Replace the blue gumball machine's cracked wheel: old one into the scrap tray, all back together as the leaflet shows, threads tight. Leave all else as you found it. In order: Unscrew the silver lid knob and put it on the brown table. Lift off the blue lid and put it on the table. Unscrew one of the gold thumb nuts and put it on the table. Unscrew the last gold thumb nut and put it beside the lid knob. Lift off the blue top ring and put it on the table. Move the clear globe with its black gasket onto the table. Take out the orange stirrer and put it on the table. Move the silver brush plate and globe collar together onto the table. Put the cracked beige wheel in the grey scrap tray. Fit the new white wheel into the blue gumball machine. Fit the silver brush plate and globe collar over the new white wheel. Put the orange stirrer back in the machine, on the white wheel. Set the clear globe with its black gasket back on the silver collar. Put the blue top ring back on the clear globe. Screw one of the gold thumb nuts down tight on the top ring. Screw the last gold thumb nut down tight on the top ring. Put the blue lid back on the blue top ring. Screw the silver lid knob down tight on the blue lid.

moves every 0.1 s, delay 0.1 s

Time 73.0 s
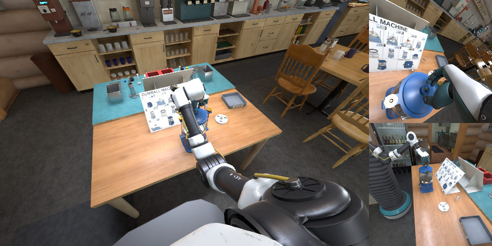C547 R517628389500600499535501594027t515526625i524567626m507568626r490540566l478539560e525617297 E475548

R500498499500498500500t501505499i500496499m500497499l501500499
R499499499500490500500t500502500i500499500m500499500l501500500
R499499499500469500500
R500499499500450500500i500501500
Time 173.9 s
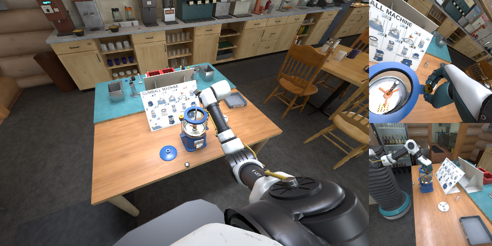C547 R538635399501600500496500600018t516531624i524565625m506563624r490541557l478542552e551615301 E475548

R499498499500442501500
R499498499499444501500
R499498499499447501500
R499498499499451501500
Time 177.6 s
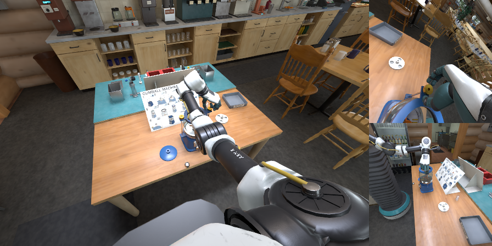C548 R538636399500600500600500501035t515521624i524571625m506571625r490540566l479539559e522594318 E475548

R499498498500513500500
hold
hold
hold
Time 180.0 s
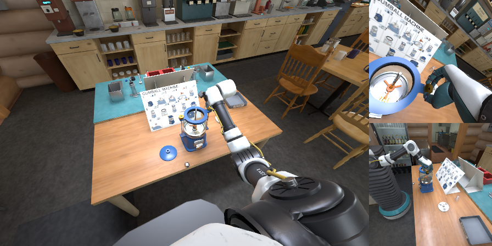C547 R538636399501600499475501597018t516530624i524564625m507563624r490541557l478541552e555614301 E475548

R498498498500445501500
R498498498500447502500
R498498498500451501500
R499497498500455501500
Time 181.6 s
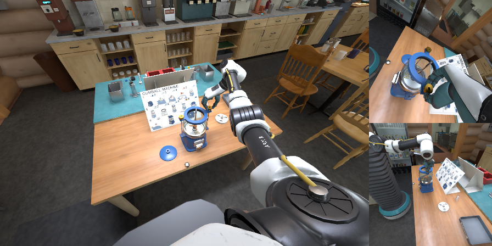C548 R537634399500600500400500497019t515530624i524564625m506563624r490543556l478542551e550584325 E475548

R500493497500508500500
R500488497500517500500
R501483496500525500500
R503481494500527500500
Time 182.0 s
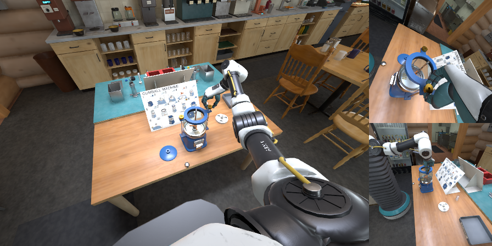C548 R538632399501600499401501511019t515530624i523564625m506563624r490543556l478542551e554588322 E475548

R508480482501521500500
R513481469501512500500t501513496
R520481456500505500500t501515496i499492498m500494498
R523483451t501516495m500493497
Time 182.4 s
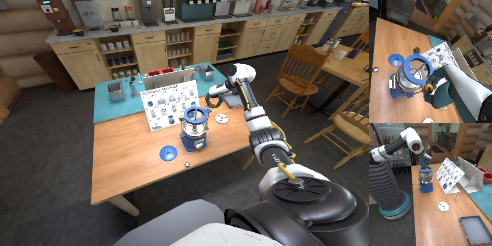C548 R541625391501600501406501535019t515530624i523564625m506563624r490543556l478542551e569598311 E475548

R522490451499501501500t501517494i499491497m500492497
R519498456500501501500t501517495
R514510464500505501500
R509522473500510500500
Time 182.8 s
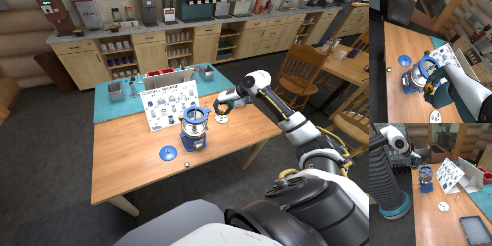C547 R549622374501600501407500537018t515530624i524564625m506563624r490543556l478542551e597588295 E475548

R505534481499515500500
R501544488500517500500
R498551493500518501500
R496557496501518501500
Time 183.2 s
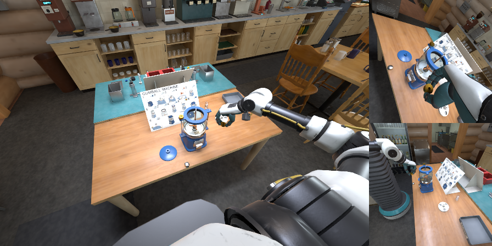C547 R551637367501600500416500554018t515530624i524564625m506563624r490543556l478542551e609573287 E475548

R497559498501518500500
R495559497501518499500
R494557497501518499500
R494558496501518499500
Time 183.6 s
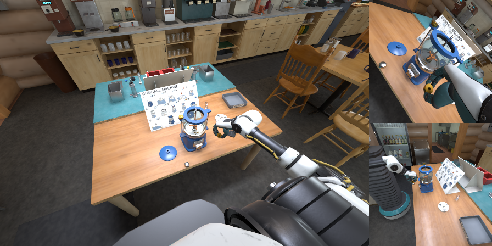C547 R550660366500600500432500573018t515530624i524564625m506563624r490543556l478542551e599601276 E475548

R495558497501518499500
R496558497500518499500
R497556498500517499500
R497549499501514499500
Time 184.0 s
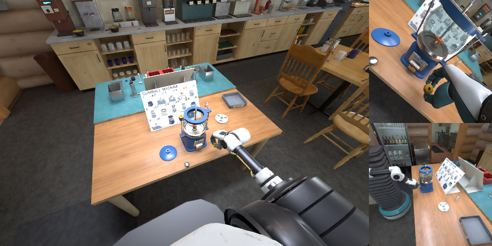C547 R548683365500600500451500587018t515530624i524564625m506563624r490543556l478542551e582619268 E475548

R497540500501511499500
R497529501501507499500
R498522502
R499518501
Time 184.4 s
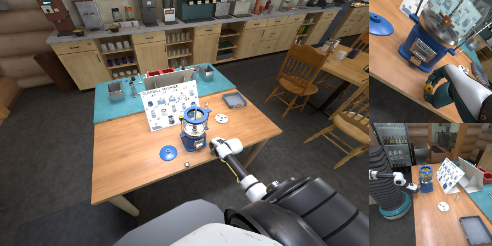C547 R548698365500600501464499593018t515530624i524564625m506563624r490543556l478542551e569626267 E475548

R500515501t500511497i499494499m500495499
R499509500
Rm500495498
R499499499
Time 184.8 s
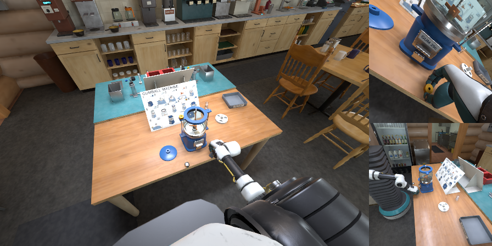C547 R548703365501600501464499593019t515530624i524564625m506564625r490543556l478542551e565627268 E475548

hold
hold
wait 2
R499499501
hold
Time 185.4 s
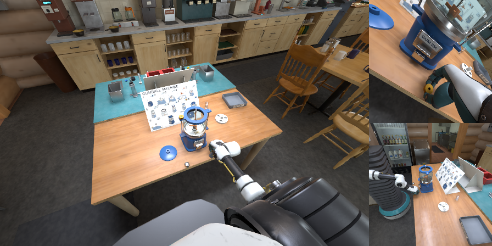C547 R548703365501600501464499593019t515530624i524564625m506563625r490543556l478542551e565627268 E475548

hold
R499498500
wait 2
Rt500505499i500497499m500497499
Rt500499500i500501500m500501500
R499493500t500498500i500503500m500503500
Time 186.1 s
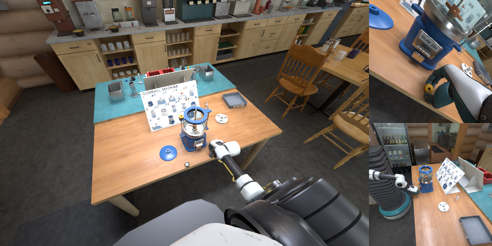C547 R548703366501600501464499593019t515530624i524564625m506564625r490543556l478542551e565627269 E475548

R499483500t500496500i500505500m500505500
R499472500t500493500i500508500m500508500r500499502l500499502
R498463500i500506500r500499504l500499503
R496454501500502500500l501497504
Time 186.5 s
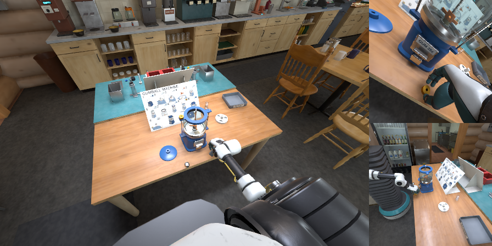C547 R548698366501600501464499593029t515525624i524569625m506569625r490542556l478542551e568626267 E475548

R493447501500503500500r500499507l501499505
R491442502499505500500r500499505
R490441502499505500500r500499505l500500503
R490439503499505501500
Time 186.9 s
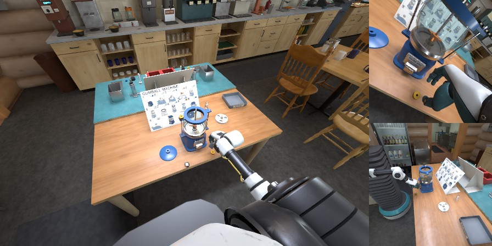C547 R546679366501600501467499594037t515521624i524573625m506573625r490541563l479540557e575624266 E475548

R491439503500504500500l500500502
R491438504500505500500
R491438504499505500500
R491438504499505500500
